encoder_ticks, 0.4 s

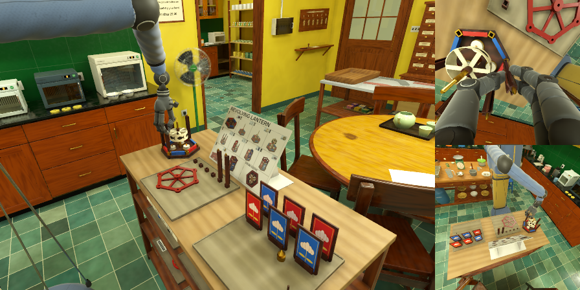R joints 95 6 -120 79 -65 14 -39, 807 54 163, -8 -3 -100, -93 -37 9, 2, tips 0 -12 176, 15 12 177, -15 12 178. Torso joints 901. Base. Camera 307 -1088 679, 52 72 -45, 80 -60 -5
3125,2120,684,2942,1305,2203,1605,2,0,-12,176,15,12,177,-15,12,178,901,0,0,2048

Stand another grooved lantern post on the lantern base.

3117,2118,681,2935,1309,2200,1602,0,0,7,166,15,-2,171,-15,-3,171,901,0,0,2048
